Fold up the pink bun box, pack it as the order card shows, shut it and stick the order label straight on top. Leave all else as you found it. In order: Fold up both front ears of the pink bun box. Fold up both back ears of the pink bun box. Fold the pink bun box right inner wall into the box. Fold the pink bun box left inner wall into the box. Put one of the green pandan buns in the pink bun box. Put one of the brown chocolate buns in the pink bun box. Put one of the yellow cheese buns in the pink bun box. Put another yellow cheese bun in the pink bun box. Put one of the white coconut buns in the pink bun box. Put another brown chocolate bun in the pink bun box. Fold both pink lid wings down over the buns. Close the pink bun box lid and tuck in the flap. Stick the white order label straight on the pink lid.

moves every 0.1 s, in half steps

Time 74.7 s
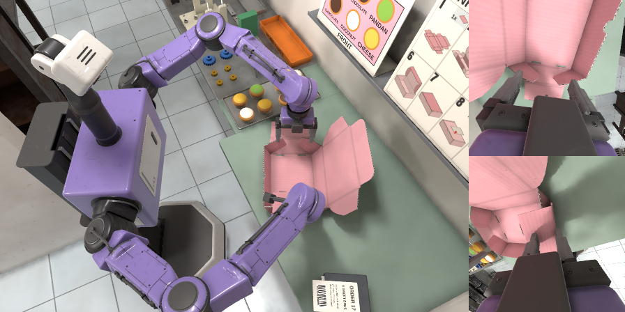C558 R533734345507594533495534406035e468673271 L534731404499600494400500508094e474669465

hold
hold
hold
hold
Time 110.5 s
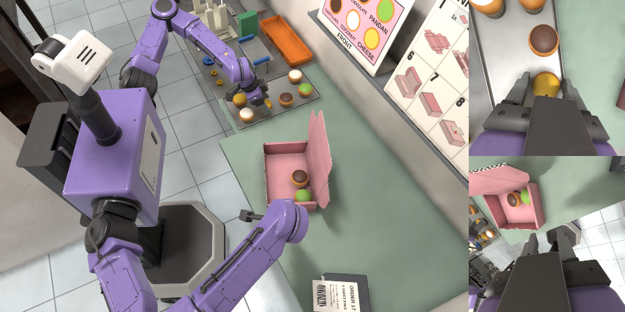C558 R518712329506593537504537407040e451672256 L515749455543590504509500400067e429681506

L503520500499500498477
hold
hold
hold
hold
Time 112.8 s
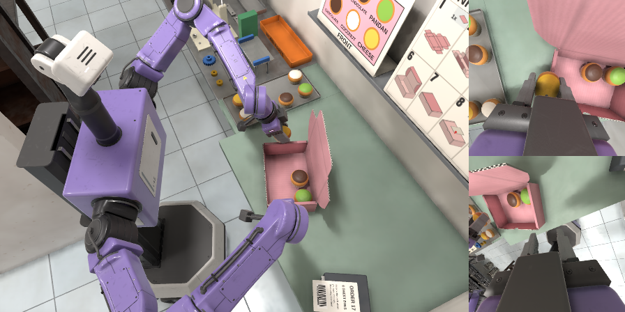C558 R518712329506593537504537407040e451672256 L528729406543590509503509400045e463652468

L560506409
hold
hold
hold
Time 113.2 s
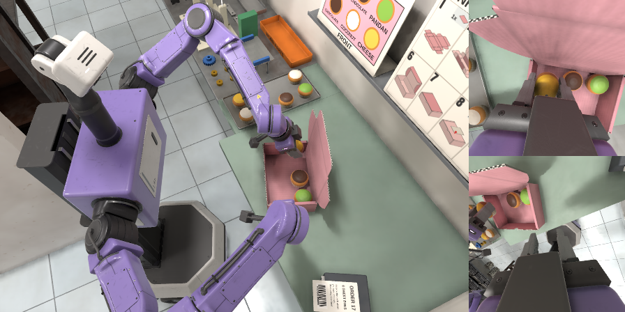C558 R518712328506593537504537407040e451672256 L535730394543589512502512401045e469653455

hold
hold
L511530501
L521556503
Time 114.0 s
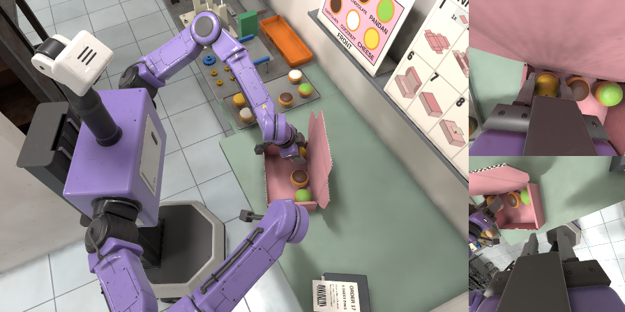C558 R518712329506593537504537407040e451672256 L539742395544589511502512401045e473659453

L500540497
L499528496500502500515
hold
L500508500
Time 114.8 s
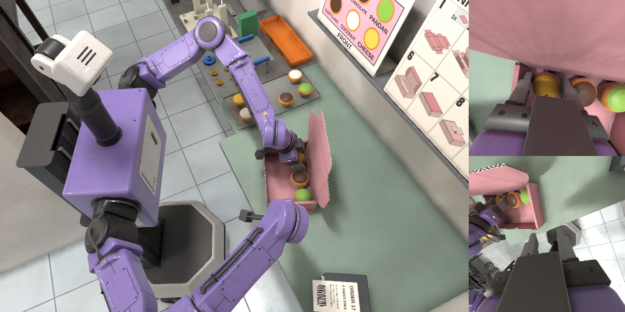C558 R518712329506593537504537407040e451672256 L539748394544589511501512401060e475662452

L491470495
L477440491497498500500e480470517
L460418492493498501500
L440414506490494503500
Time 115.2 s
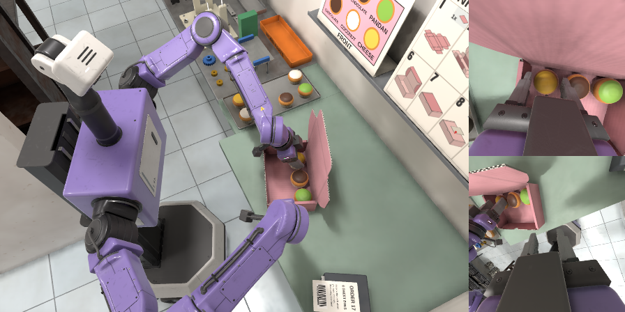C558 R518712329506593537504537407040e451672256 L536741393544589510501511401060e473658453

L421426526488488505500
L398452553489482509500e437456575
L382474574490476510500e429466587
L372490590491472515500e423476595
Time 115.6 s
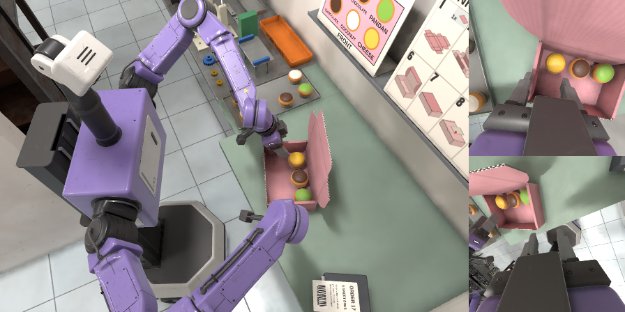C558 R518712329506593537504537407040e451672256 L522731399541591508509505400060e463650464

L371498598491468515507e415482596
L378500606491462515500e411492597
L388502613492458512500e406504596
L406500622493452511500e401516594
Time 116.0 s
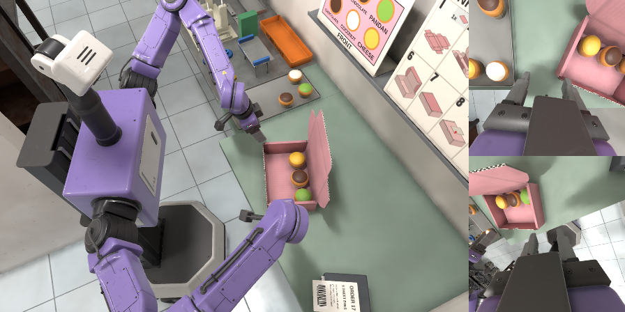C558 R518712329506593537504537407040e451672256 L503730416533594510527500404067e449648480

L422500632495446509500e400534595
L440502641498438507500e407566600
L453504648498432507500e413604602
L468504653500428503500e420634597
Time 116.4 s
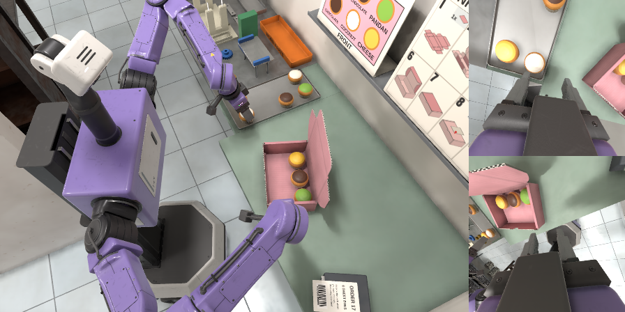C558 R518712329506593537504537407040e451672256 L493730437526595516555499417067e434657496

L478508653500428503500e427650581
L487524632501438502500e443640557
L493540604503452503500e461614535
L498538567504470502500
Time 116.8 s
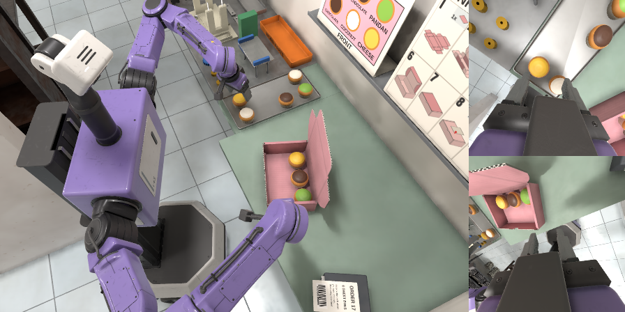C558 R518712329506593537504537407040e451672256 L490733458518596522580498440067e423680508

L498524535
hold
hold
hold
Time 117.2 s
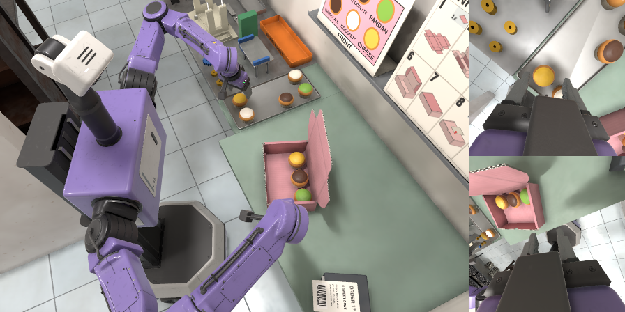C558 R518712329506593537504537407040e451672256 L490736463516596524584500445067e422685509

hold
L499528506
L498552510
L497566513
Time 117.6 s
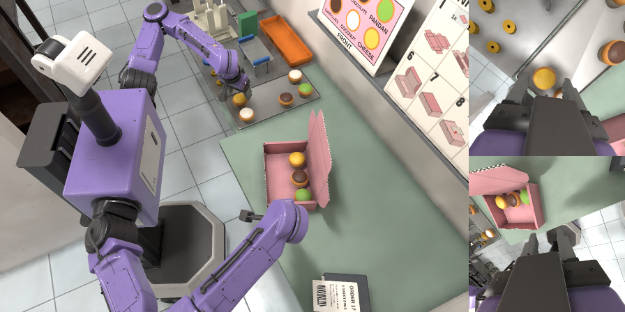C558 R518712329506593537504537407040e451672256 L490740463516596525584500446067e422686509

L498564510
L499556508
L501548504
L500534503
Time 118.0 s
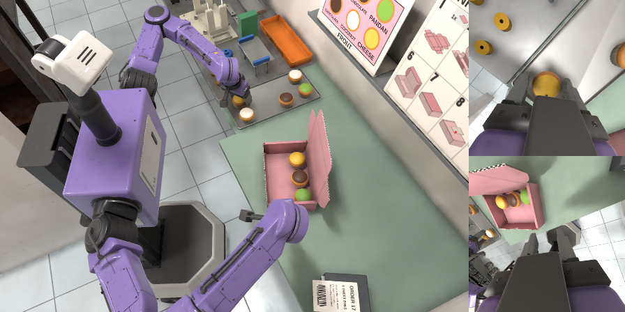C558 R518712329506593537504537407040e451672256 L490749465516596525584500446067e421689509

L500518500500500500478
hold
hold
hold
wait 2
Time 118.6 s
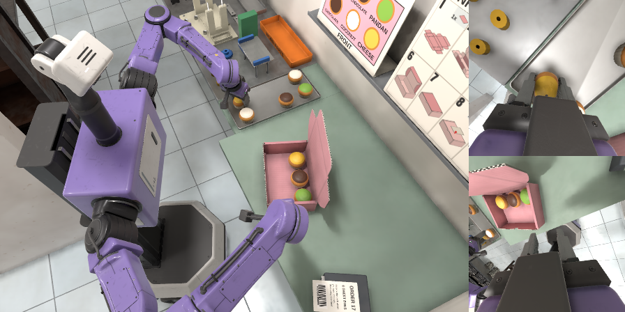C558 R518712329506593537504537407040e451672256 L490751465516596525584500445045e421689509

L500498500
L499492498
L497478497
L497450497
L499422496
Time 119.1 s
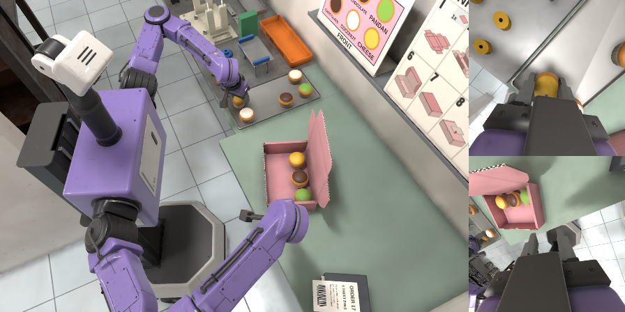C558 R518712329506593537504537407040e451672256 L490748464516596525584500445045e421689509

L500406487500504500500
L501406470500512500500
L503424438500528500500
L505446402500544500500
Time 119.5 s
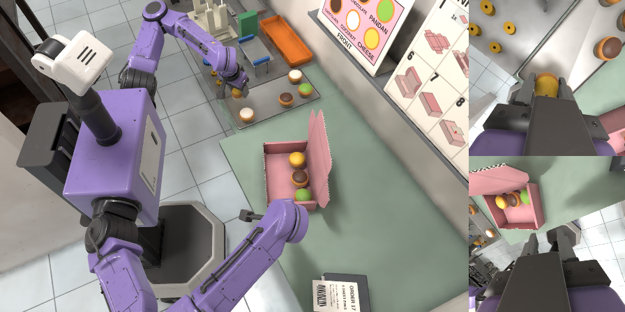C558 R518712329506593537504537407040e451672256 L490733461518596524581499441045e422683508

L508468371500558500500e568396460
L510482352500564500500e585398446
L514490344498566501500e593408434
L518494343497564500500e595420424
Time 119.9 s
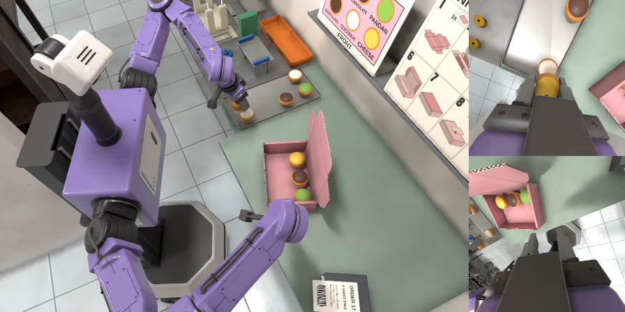C558 R518712329506593537504537407040e451672256 L491729440524595518558500419045e434666501

L525496345494558499500e596436418
L533498348494552499500e596452413
L541500352492544499500e594466410
L548502357492538499500e591478407
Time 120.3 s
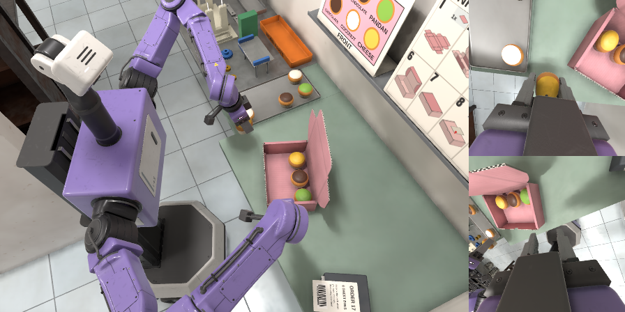C558 R518712329506593537504537407040e451672256 L496728416528596509533500405045e450656487

L557502362490530498500e586490406
L563504365490526498500e580500405
L568506369490522498500e576510406
L569506370489522499500e570518406
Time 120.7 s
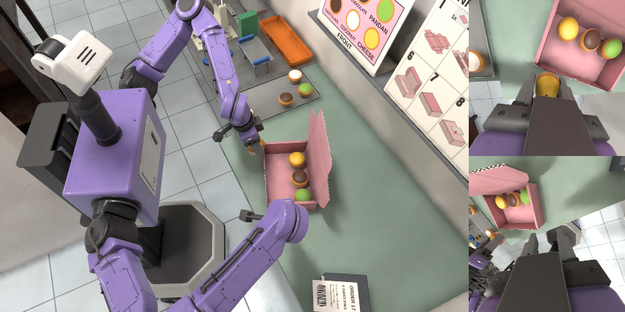C558 R518712329506593537504537407040e451672256 L505729395529596501518496402045e463655471

L572506371489520499500e565524405
L572506371490520498500e559530405
L571508372489520496500e554536401
L569506379489520496500e546540408
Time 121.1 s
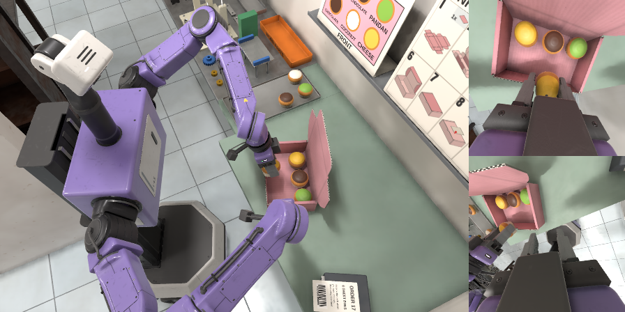C558 R518712329506593537504537407040e451672256 L516730375529596494507491401045e473659455

L550506412e531532433
L529502450
hold
hold
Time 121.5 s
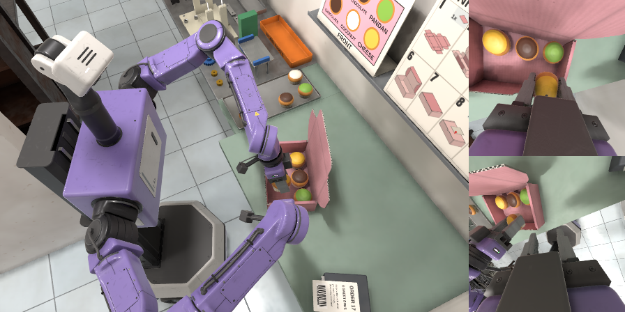C558 R518712328506593537504537407040e451672256 L522731364529595489501488401045e477663447

L502500499
hold
hold
hold
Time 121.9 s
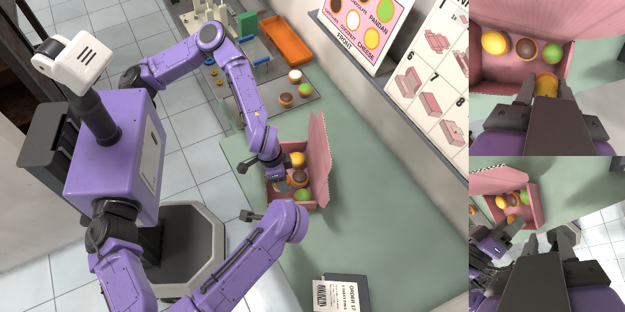C558 R518712329506593537504537407040e451672256 L523731364529595488501487401045e477663447

hold
L498504501
L501530502
L501558502
L500574500e515532496
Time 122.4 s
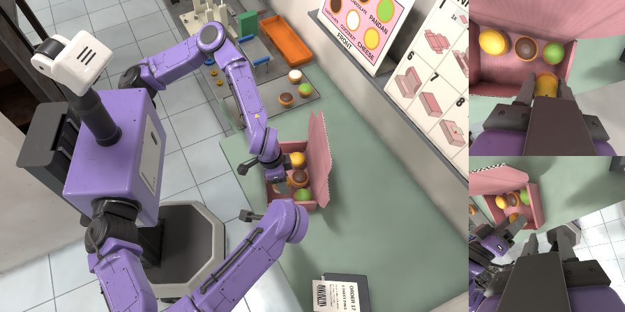C558 R518712329506593537504537407040e451672256 L523734364529595488501487401045e477664446

L500576500e515534496
L499564498e513532494
L499554498
L497540497
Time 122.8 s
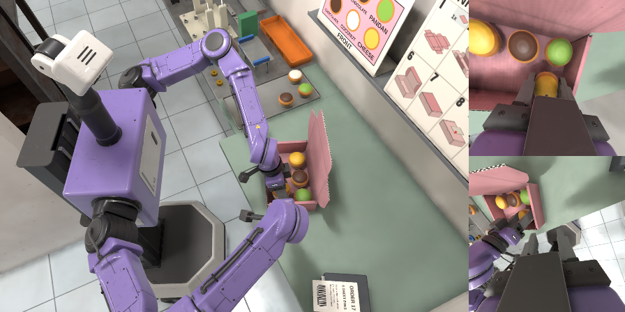C558 R518712329506593537504537407040e451672256 L523745364529595488501488401045e479669445

L499528496500500500514
L499514496
L500506497
hold
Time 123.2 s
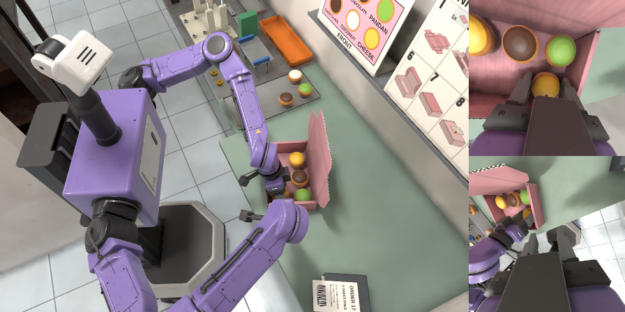C558 R518712329506593537504537407040e451672256 L523749363529595488501488401059e480670444

hold
hold
L497486503
L493466504
L489436509504500499500e486468511
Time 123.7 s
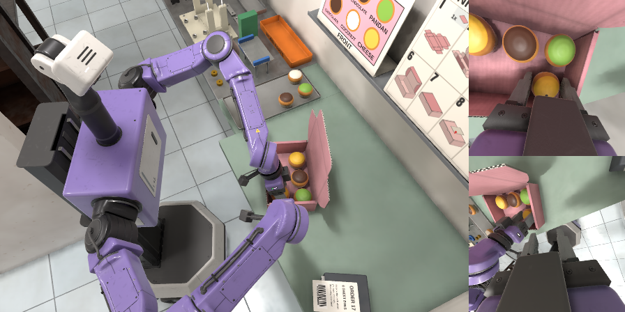C558 R518712329506593537504537407040e451672256 L522747363529595488501488401059e480669445

L484414516507500499500e480456514
L478412536510500500500e474452529
L472424560510500500504e470452548
L460448593508500501500e463460577
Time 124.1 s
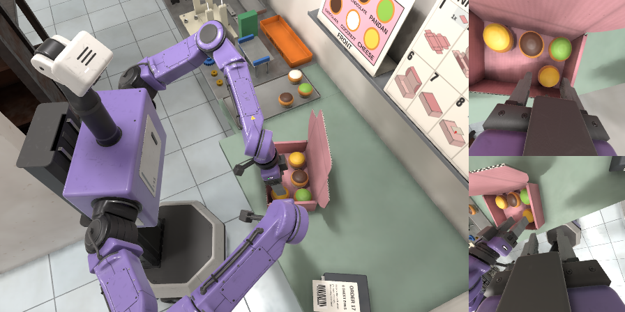C558 R518712329506593537504537407040e451672256 L519734367530595492501492400063e476662449

L449470617507500499500e453470603
L443486635506498501500e444482621
L441496642507498499500e437492625
L441498645e427502628
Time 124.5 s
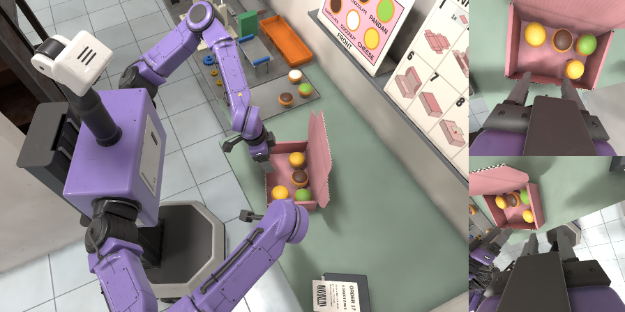C558 R518712329506593537504537407040e451672256 L511730387531595495501495400063e468658466

L441500645506498501504e418514627
L443500648506498501500e407528626
L447502650507498502500e397542624
L453502650506498501500e386556617
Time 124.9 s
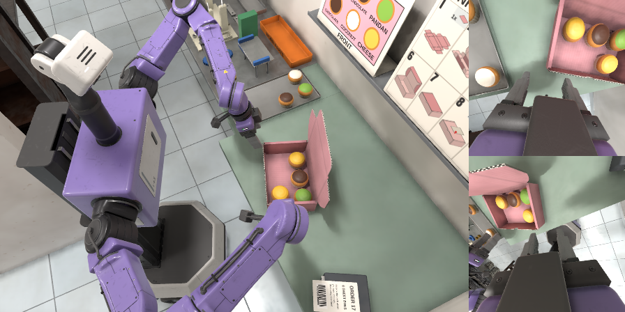C558 R518712329506593537504537407040e451672256 L503730410531595498502497400067e454662487

L458502651506496501500e380576609
L464502649
L472506642504496502500
L483522618
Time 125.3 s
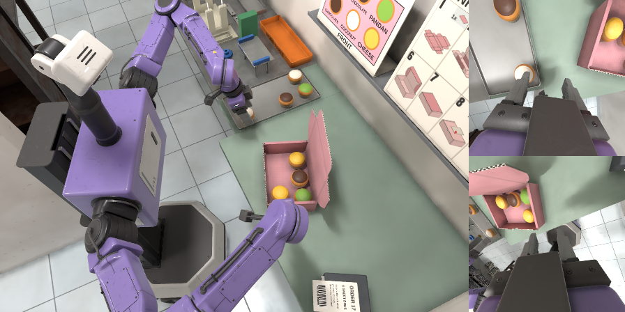C558 R518712329506593537504537407040e451672256 L497730433532595500504499400067e434675504

L493536589503496503500
L498534554
hold
L500510510
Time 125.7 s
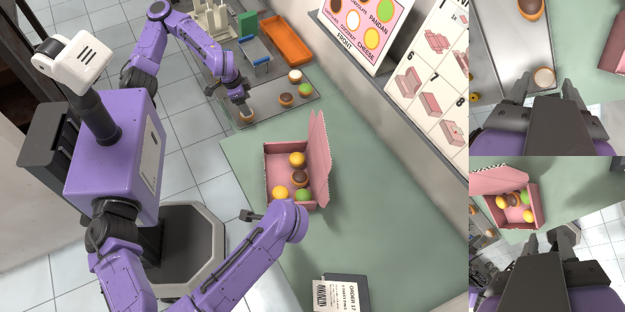C558 R518712329506593537504537407040e451672256 L496735445531595501505499400067e425684508

hold
hold
hold
L501528502
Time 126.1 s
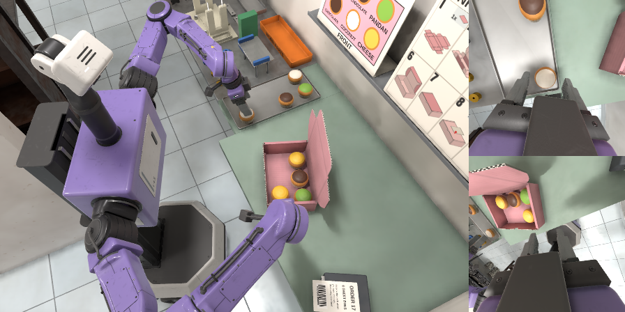C558 R518712329506593537504537407040e451672256 L496735445531595501505500400067e425685508

L503554500
L503568500
L504564502
L503556500
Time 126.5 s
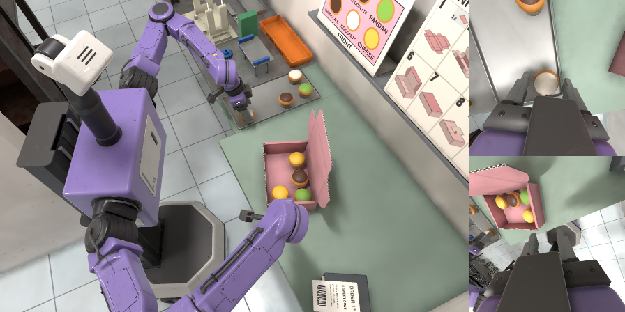C558 R518712329506593537504537407040e451672256 L497745445530595502506500400067e426686508

L501548502
L500534500
hold
hold
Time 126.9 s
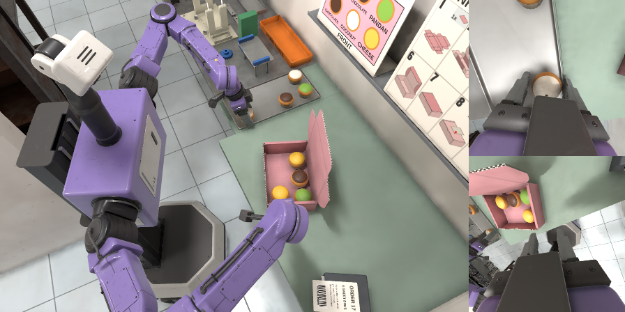C558 R518712329506593537504537407040e451672256 L497750445531595502505500400067e427687508

hold
hold
L500500500500500500477
hold
hold
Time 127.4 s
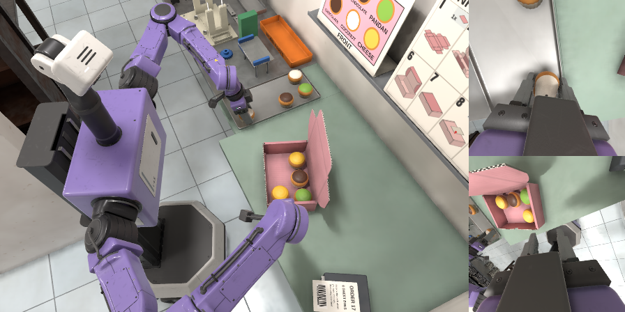C558 R518712329506593537504537407040e451672256 L497750445531595502505500400045e427687508

hold
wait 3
L497492500
L494478499
L494448499
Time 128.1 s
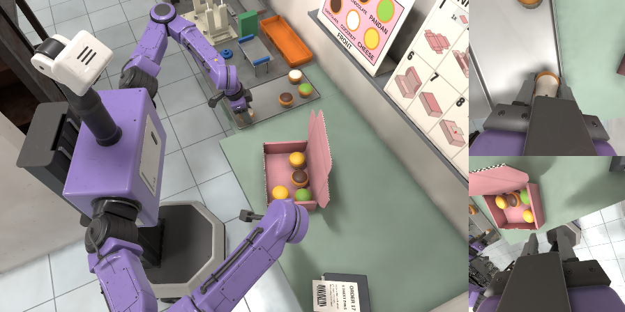C558 R518712329506593537504537407040e451672256 L497749445530595502505500400045e427687508

L497420497
L498404488
L501406473
L506424441500502500500e549438478
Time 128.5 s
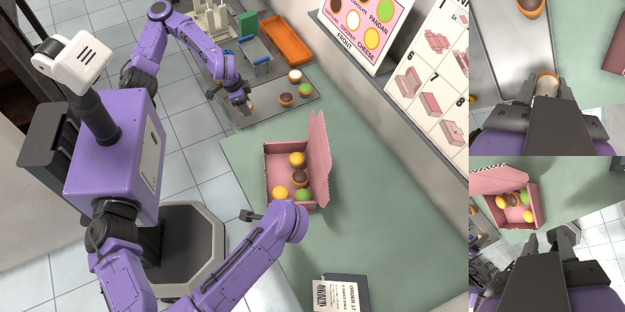C558 R518712329506593537504537407040e451672256 L496736444531595501505500400045e426684508

L512446407500504500500e579418458
L519468378e604404438
L527482363500504500500e616404417
L536492359500504500500
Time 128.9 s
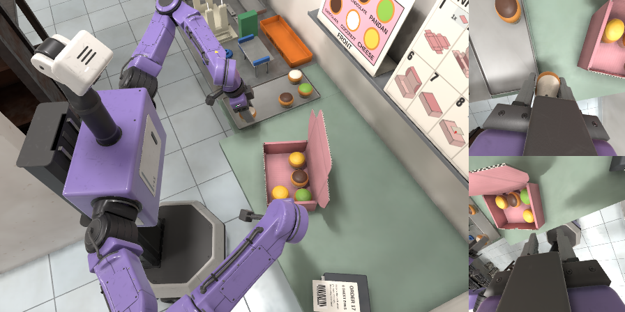C558 R518712329506593537504537407040e451672256 L499729428531595502504500400045e441669499

L543496361
L554502365497504500500
L564504370e596468384
L569506373e588484383
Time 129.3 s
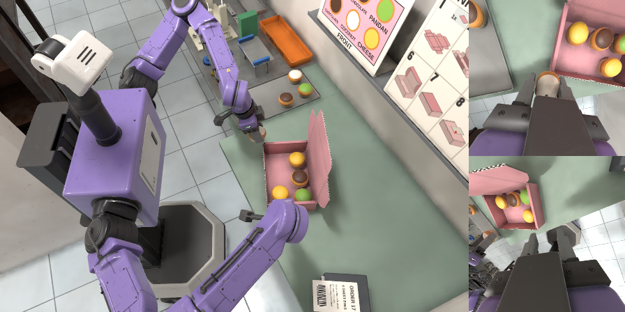C558 R518712329506593537504537407040e451672256 L507729407530595502502501400045e458659481

L574508376e582498383
L576508378499502498500e573504381
L572508383e562512387
L551504414e541512417
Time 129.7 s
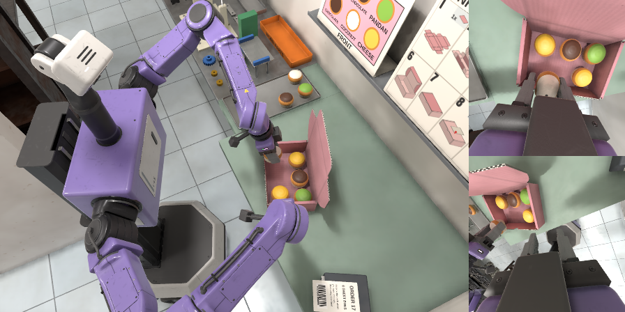C558 R518712329506593537504537407040e451672256 L518730387530595501502501400045e470658462

L529502450497502497500e522508454
L513500481
hold
hold
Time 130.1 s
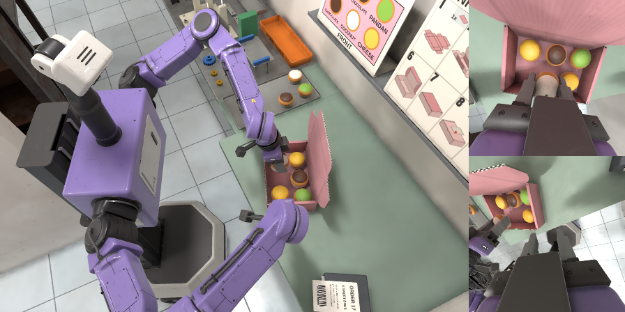C558 R518712329506593537504537407040e451672256 L522730381531595500501500400045e473659456

hold
hold
L502534499
L500564497
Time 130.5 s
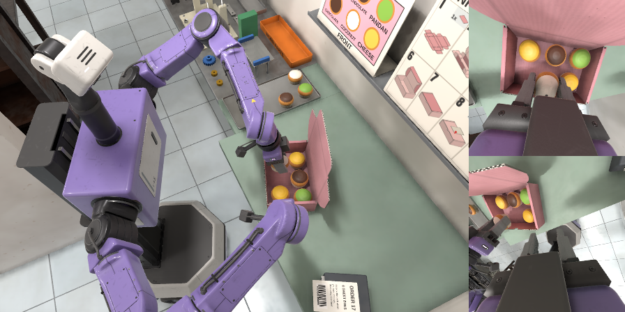C558 R518712329506593537504537407040e451672256 L522731381531595500501500400045e473660456

L500582497e520534489
L500576497e520536489
L501562494
L500550490
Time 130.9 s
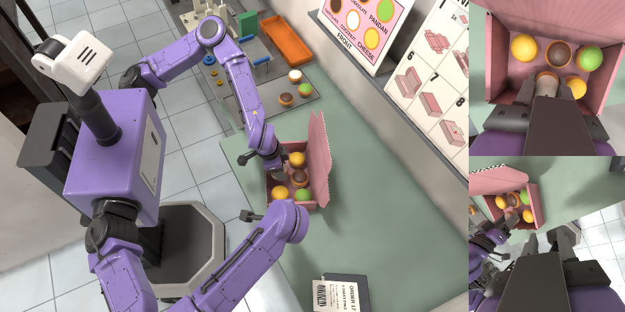C558 R518712329506593537504537407040e451672256 L523743380531595500501500400045e476665454

L499534480
L500522474500500500515
L499512477
hold
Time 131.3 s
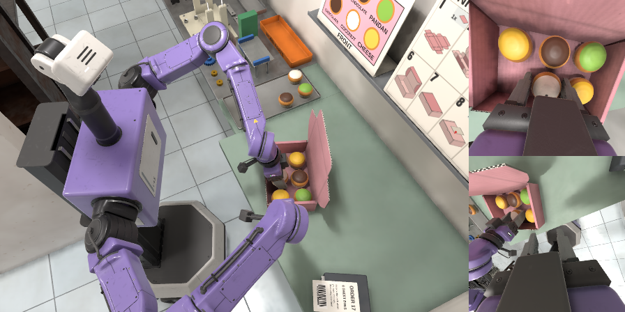C558 R518712329506593537504537407040e451672256 L522748377531595500501500400060e478667450

hold
hold
hold
hold
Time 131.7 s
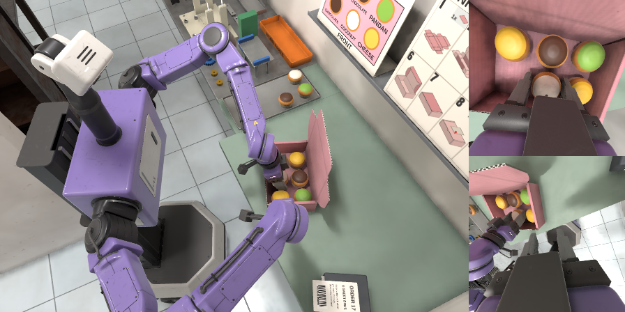C558 R518712329506593537504537407040e451672256 L522748376531595500501500400060e478667450

hold
hold
hold
hold
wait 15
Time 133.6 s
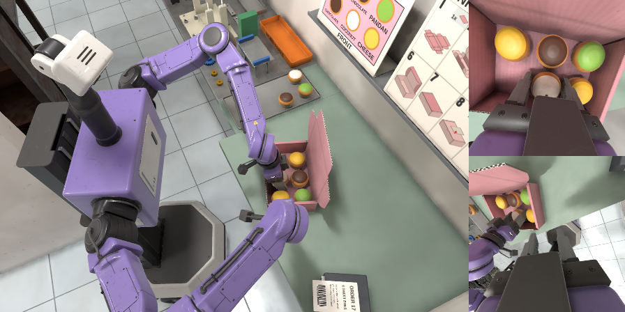C558 R518712329506593537504537407040e451672256 L522748376531595500501500400060e478667450

hold
hold
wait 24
L497486500
L494468499e494488508
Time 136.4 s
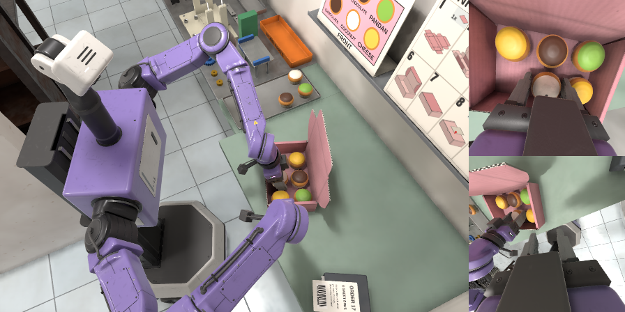C558 R518712329506593537504537407040e451672256 L522747376531595500501500400060e478667450

L491436502e486474511
L492412509e478464521
L498410533500500497500e472462539
L505424563501500494500e467470561
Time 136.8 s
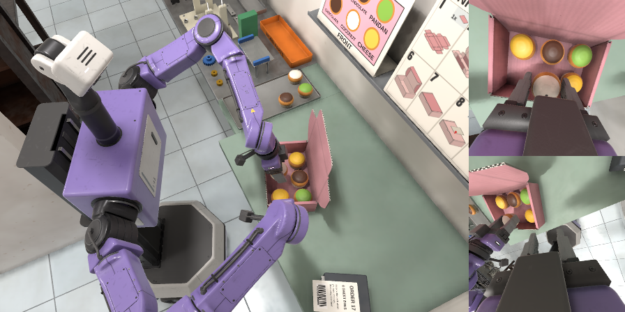C558 R518712329506593537504537407040e451672256 L521735379532595500501500400060e475662453

L516452601501498492500e462486589
L523476631500498490500e455502609
L527492649501496489500e447516619
L526496657501496489507e439524621
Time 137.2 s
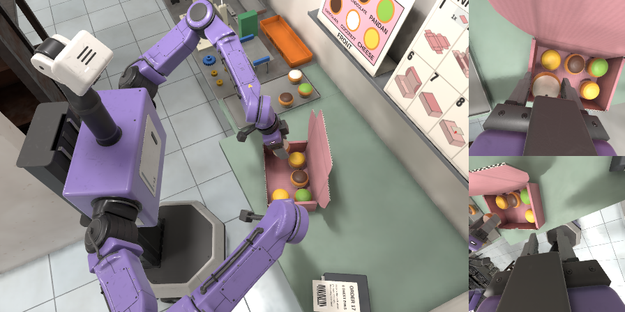C558 R518712329506593537504537407040e451672256 L525731399537593500502499400060e468661469

L520498660501496489500e430532617
L515500659501496492500e422538613
L506502661502496493500e416546608
L500504661502494493500e409552601
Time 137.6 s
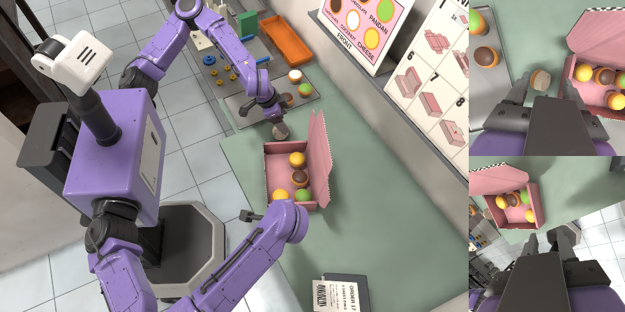C558 R518712329506593537504537407040e451672256 L527730424542591501504499400067e456666487

L490508661e403556590
L485510658502492496500e398562581
L486514646502492499500
L492514631502492499500
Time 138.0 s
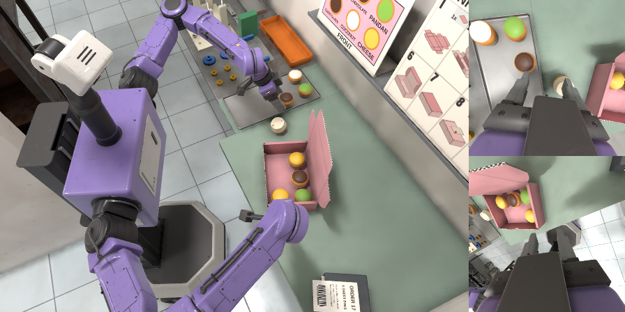C558 R518712329506593537504537407040e451672256 L525732448544590503507499400067e441676501

L511520605
L530522577
L530516545
L521510522
